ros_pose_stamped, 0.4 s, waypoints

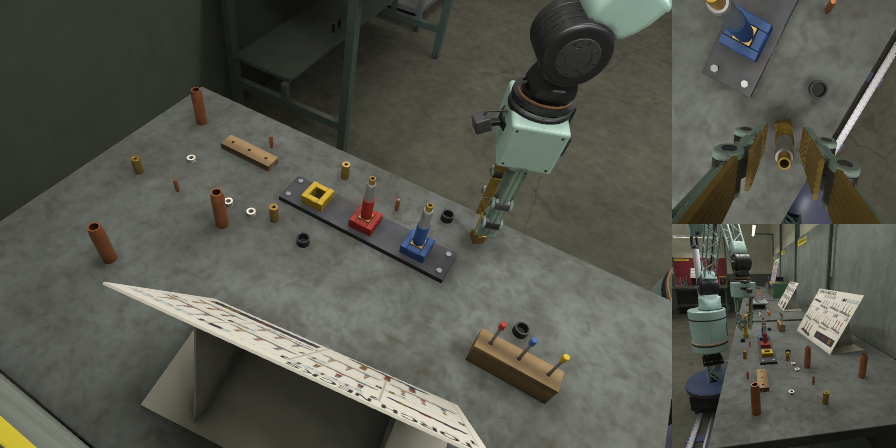R 157 -628 73, 0 0 -100, -100 -8 0, 41. Base. Camera 789 -774 699, -63 -14 -76, -28 96 6
pose: {position: {x: 0.1572, y: -0.6284, z: 0.0734}, orientation: {x: -0.734, y: 0.679, z: 0.001, w: 0.001}}
gripper: {position: 0.0412}
base: {forward: 0.0000, left: 0.0000, turn_left: 0.000}

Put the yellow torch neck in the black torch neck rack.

pose: {position: {x: 0.1571, y: -0.6284, z: 0.0735}, orientation: {x: -0.734, y: 0.679, z: 0.001, w: 0.000}}
gripper: {position: 0.0004}
base: {forward: 0.0000, left: 0.0001, turn_left: 0.000}
